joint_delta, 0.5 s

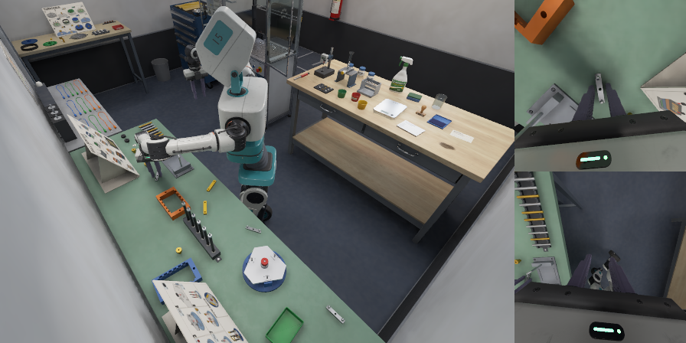R joints 143 64 -123 119 -63 94 106, 354 -294 1111, 0 0 -100, -83 -56 0, 43. L joints 95 25 -117 80 -80 66 -27, 526 153 866, 0 0 -100, 98 21 0, 27. Torso joints 400. Base. Camera -125 1134 1935, 6 -70 -71, -100 -9 0

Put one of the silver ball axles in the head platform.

L498499499501498498502473 B500500500
